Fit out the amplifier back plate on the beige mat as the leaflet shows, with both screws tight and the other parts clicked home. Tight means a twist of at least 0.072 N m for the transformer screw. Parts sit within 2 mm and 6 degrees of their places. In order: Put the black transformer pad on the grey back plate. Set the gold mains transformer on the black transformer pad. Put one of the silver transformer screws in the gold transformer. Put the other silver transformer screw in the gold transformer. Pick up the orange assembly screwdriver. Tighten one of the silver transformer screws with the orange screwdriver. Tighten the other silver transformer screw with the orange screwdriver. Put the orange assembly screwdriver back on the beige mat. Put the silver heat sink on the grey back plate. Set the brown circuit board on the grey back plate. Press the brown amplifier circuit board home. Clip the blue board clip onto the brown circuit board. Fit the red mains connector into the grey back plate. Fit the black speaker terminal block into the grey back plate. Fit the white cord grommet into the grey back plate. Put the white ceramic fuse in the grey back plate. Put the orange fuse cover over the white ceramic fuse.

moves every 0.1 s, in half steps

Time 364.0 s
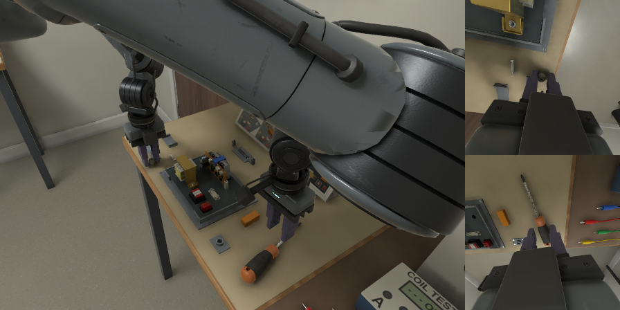C539 R526636355500600502563501422030e529531292 L443654432501600501417501445016e398552484

hold
hold
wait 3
L499482498
L500462497
L507446496
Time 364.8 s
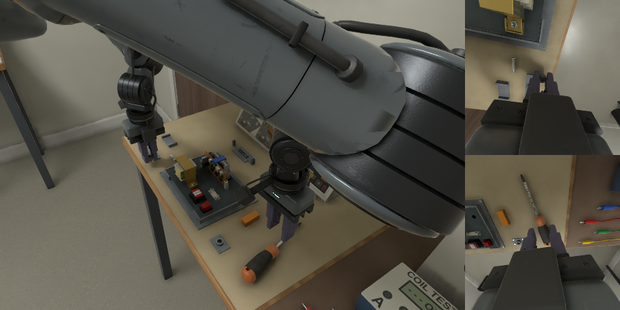C539 R526636355500600502563501422030e529531292 L443652431501600501417501445014e397551485

L515438492
L525438486
L534446475e557486495
L545456469e581476493
L552466468e591470489
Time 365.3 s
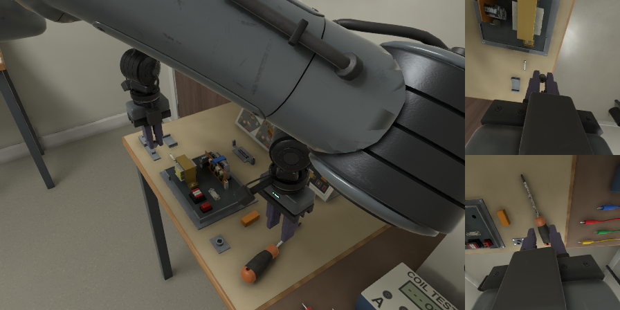C539 R526636355500600502563501422030e529531292 L450635426501600501417502445014e410547485

L558480466e595470481
L563494463e593470472
L565500465e583474467
L564500470e572474466
L564500470e566476463
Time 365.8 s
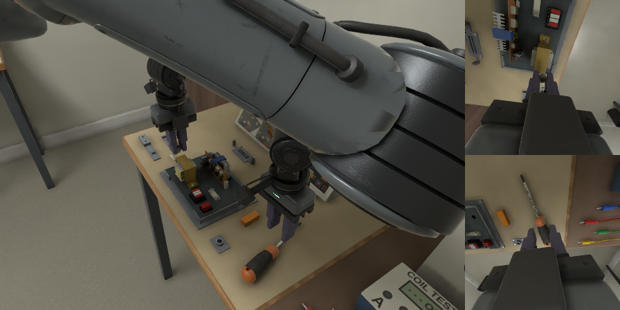C539 R526636355500600502563501422030e529531292 L468633417501600501417501445014e434539477

L566500469e557486458
L563500466
L560498466
L560500469
L560500469
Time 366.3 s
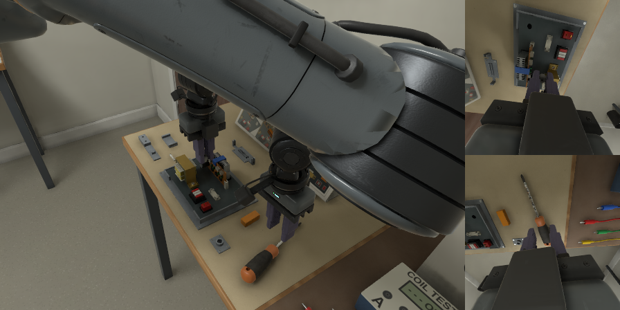C539 R526636355500600502563501422030e529531292 L485633408501600501417501445014e447537465

L562500467
L562504467
L559514470
L551530476
L535548485
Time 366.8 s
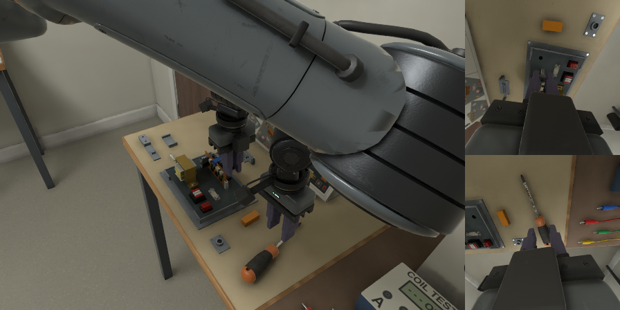C539 R526636355500600502563501422030e529531292 L502636400500600501417501445014e456538449

L519560491
L506556498
L501542502
L500522503
hold
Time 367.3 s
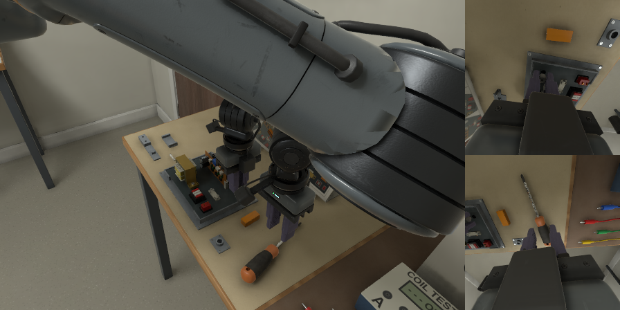C539 R526636355500600502563501422030e529531292 L504648399501600501417501445014e455543441

hold
hold
L499504498
L499508496
L498508494
L499506498
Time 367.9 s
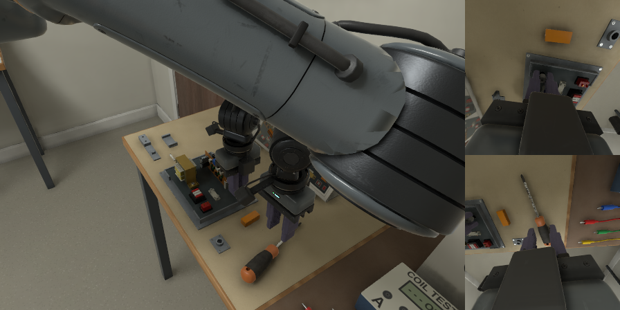C539 R526636355500600502563501422030e529531292 L504650398501600501417501445014e455544440

L498504501
L498504501
hold
hold
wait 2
L503498500
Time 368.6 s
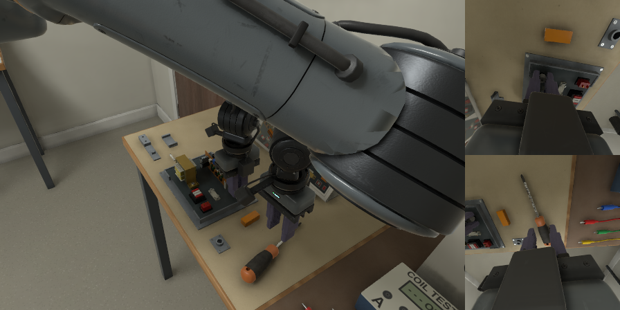C539 R526636355500600502563501422030e529531292 L504651398501600501417501445014e455544440

L504498499
L503500497
L500502497
hold
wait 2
L500502500
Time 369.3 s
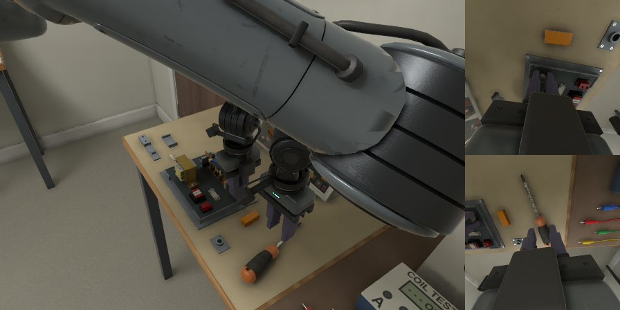C539 R526636355500600502563501422030e529531292 L504651398501600501417501445014e455544439

hold
L500502500
L500502500
hold
hold
L500502500
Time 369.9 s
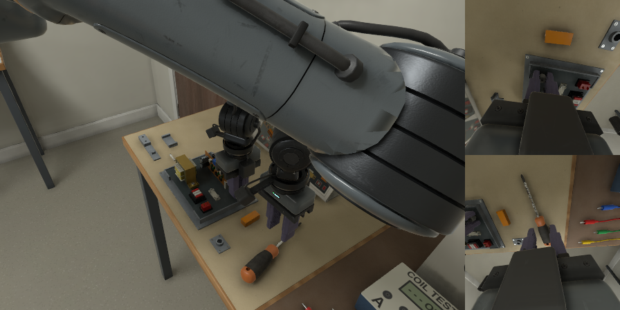C539 R526636355500600502563501422030e529531292 L504651398501600501417501445014e455544438

hold
L502502499
hold
L500502497
hold
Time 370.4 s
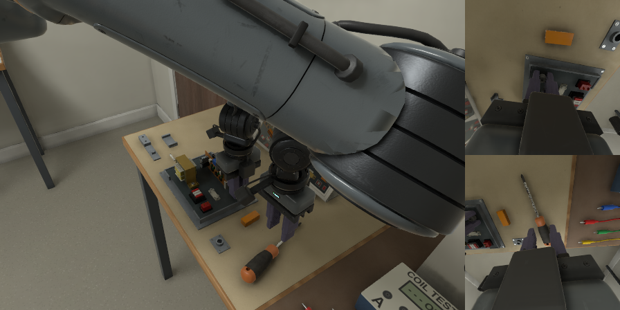C539 R526636355500600502563501422030e529531292 L504652398501600501417501445014e455544438

L500502500
L500504500
hold
L502502499
hold
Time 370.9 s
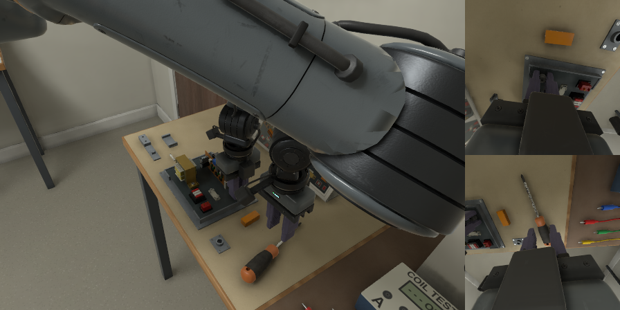C539 R526636355500600502563501422030e529531292 L504652398501600501417501445014e455545438

hold
L502502499
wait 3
L502502499
L502502499
L502504499
hold
L500506500
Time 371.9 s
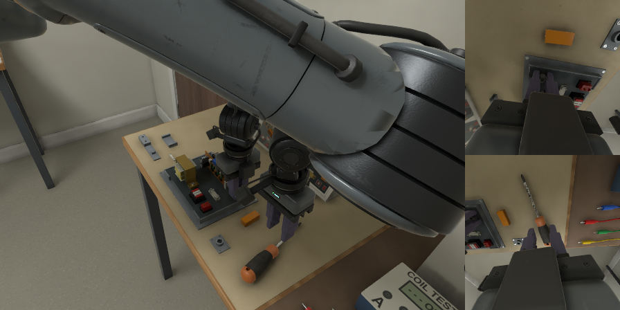C539 R526636355500600502563501422030e529531292 L504653398500600501417501445014e455545437

hold
L500508500
hold
L502510499
L502512499
L500500500
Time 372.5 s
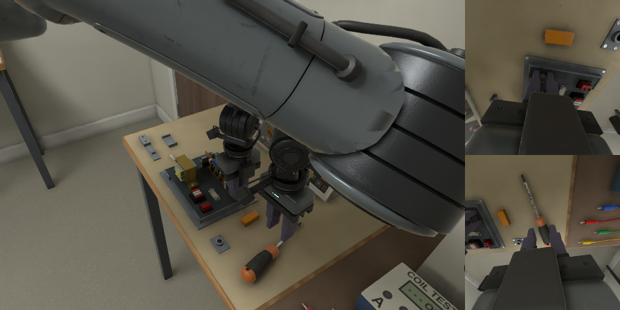C539 R526636355500600502563501422030e529531292 L504653398500600501417501445014e455545437

hold
hold
hold
hold
hold
L502498499
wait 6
L500498500500500500514
L500496500500500500507
hold
hold
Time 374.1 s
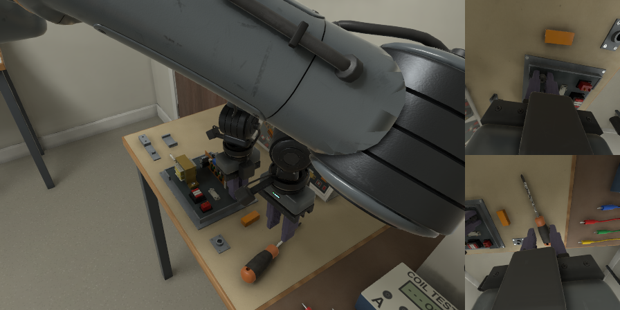C539 R526636355500600502563501422030e529531292 L504652398501600501417501445014e455545438

hold
hold
L498502501
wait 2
L500500500
hold
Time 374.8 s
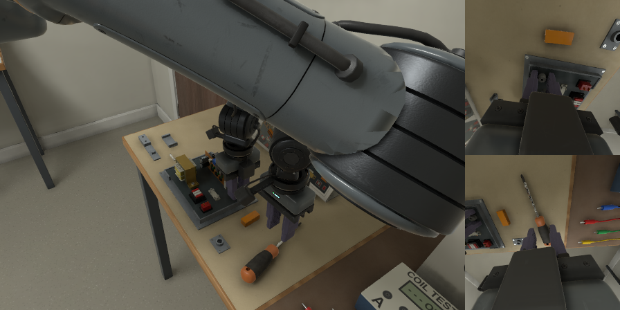C539 R526636355500600502563501422030e529531292 L504652398501600501417501445021e455545438

L500490500
L500474500
L498456501
L494440502
L485438510
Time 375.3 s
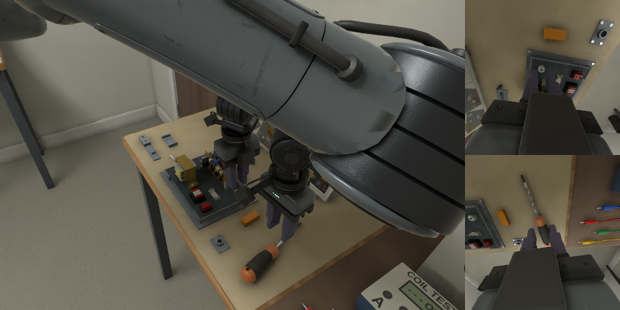C539 R526636355500600502563501422030e529531292 L503641399501600501417502445021e455541444

L473446524
L459464536
L449486542
L443500547e465498563
L443502550e461496561
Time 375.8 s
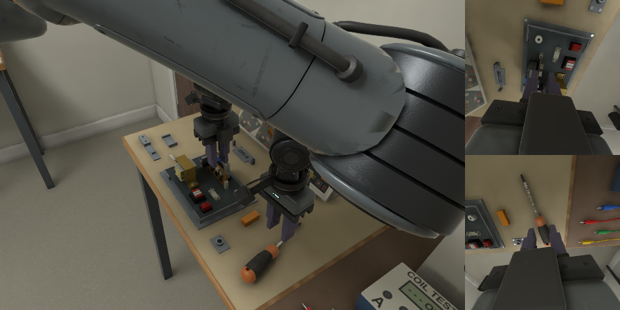C539 R526636355500600502563501422030e529531292 L490635409501600501417502445021e449539461

L444500549e458496558
L445498546500498500500
L446498547
L446502547
L446504547
